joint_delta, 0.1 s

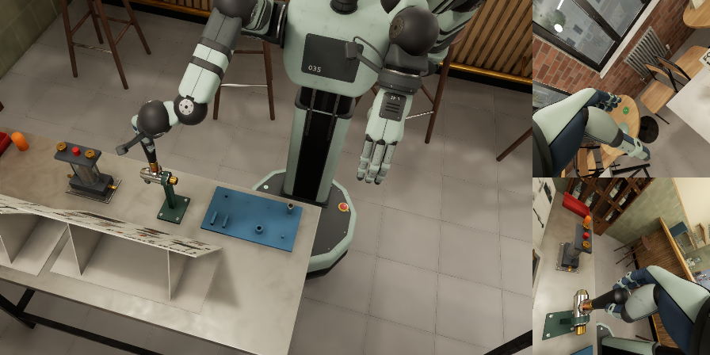R joints 135 -3 -10 85 51 -65 82, 464 -376 290, 0 1 -100, -69 -73 -1, 22, tips 13 22 104, 20 56 106, 4 57 105, -9 36 47. L joints 157 5 44 65 62 -44 -31, 552 113 551, 0 0 -100, -100 0 0, 81, tips 13 10 103, 18 -89 104, 3 -89 105, -11 -90 102. Torso joints 834. Base. Camera 1042 43 1126, -56 -12 -82, -27 96 4

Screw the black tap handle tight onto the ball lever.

R398502409344566269575486t502518495i499490497m500492497r500500500 L501501501501501500500500 B500500500
